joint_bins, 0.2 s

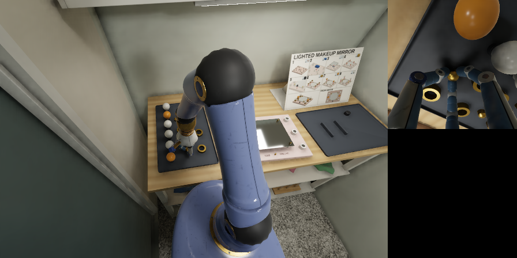R joints -20 26 -2 126 3 28 5, 405 113 19, 0 0 -100, 98 19 0, 16, tips 0 -14 146, 14 8 146, -14 8 146. Torso joints 530. Base. Camera 13 140 706, 59 -9 -80, -15 -99 0

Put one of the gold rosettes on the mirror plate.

128 128 128 128 128 128 128 1 128 129 127 126 127 127 130 127 127 128 128 128 128
